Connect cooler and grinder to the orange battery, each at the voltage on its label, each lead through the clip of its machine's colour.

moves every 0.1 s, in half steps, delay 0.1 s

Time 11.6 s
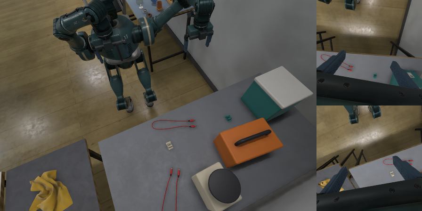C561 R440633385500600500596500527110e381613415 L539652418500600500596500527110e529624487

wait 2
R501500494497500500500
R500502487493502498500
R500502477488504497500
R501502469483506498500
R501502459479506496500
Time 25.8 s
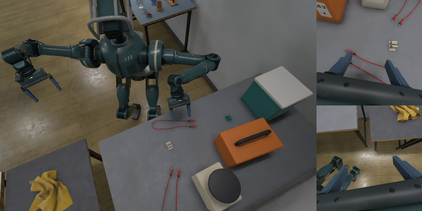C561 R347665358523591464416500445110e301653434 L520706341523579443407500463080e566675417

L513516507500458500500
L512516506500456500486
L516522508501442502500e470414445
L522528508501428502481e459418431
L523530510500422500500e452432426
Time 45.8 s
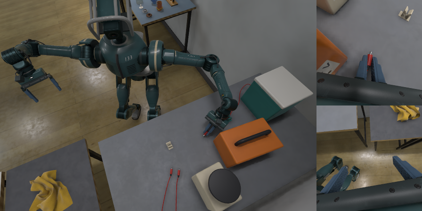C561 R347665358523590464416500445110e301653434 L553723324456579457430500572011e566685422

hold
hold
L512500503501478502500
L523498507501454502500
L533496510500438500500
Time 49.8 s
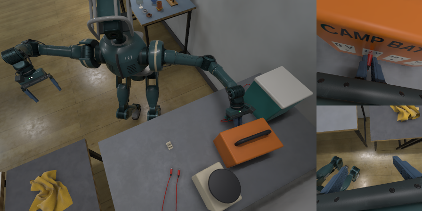C561 R347665358523590464416500445110e301653434 L598719330520579442405500468011e564694431

L502500499499500498515
hold
hold
hold
L498500504
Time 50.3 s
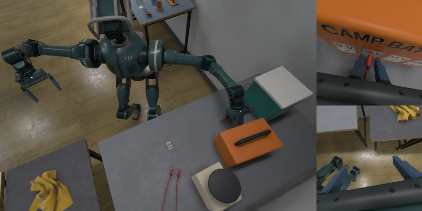C561 R347665358523590464416500445110e301653434 L598719330520579442405501468026e564695431

L492496519
L484486535
L476466537501504502500
L464446528501510502500
L434438513504520502500
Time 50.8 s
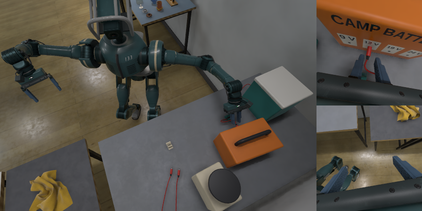C561 R347665358523591464416500445110e301653434 L592710338517579441404500472026e563699435

L407438504507530502500e506480495
L393434500508534501500
L390432502508536501500
L390432502507538502500
L389436501508538501500
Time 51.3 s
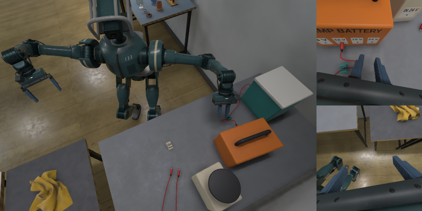C561 R347665358523591464416500445110e301653434 L567695339500582443400500500026e565693431

L392436498507538499500
L394438497507536499500
L393440500507536499500
L390440502507538499500
L388436504507538499500
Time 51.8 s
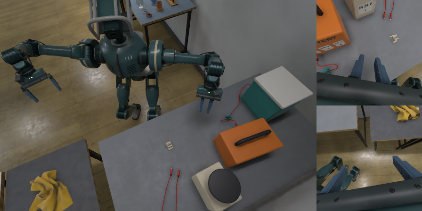C561 R347665358523591464416500445110e301653434 L536677339482586453407501536026e566678421

L388434504509536498500
L387434502508536497500
L388436499506536498500e476410450
L390436500506536498500e469416448
L394440501506534498500e463422450
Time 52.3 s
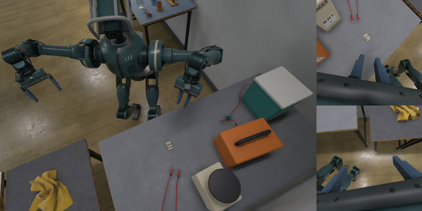C561 R347665358523591464416500445110e301653434 L510662339473590465421500561026e561655408

L414452501503528498500
L440466498502520499500
L470482498500510500500
L490494500500504500500
hold
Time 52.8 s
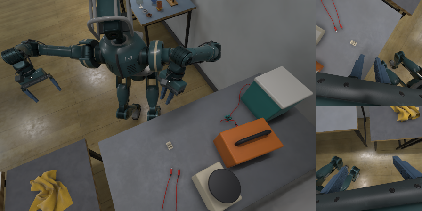C561 R347665358523591464416500445110e301653434 L496654340470591471431500573026e555645402

hold
hold
hold
L502500499
hold
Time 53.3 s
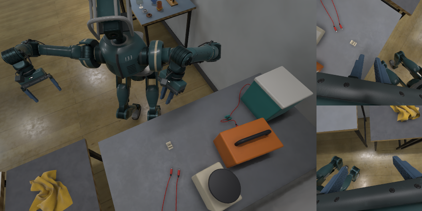C561 R347665358523590464416500445110e301653434 L496654339469591471431500573026e555645402

L502500499
hold
hold
B500500501
B501501505
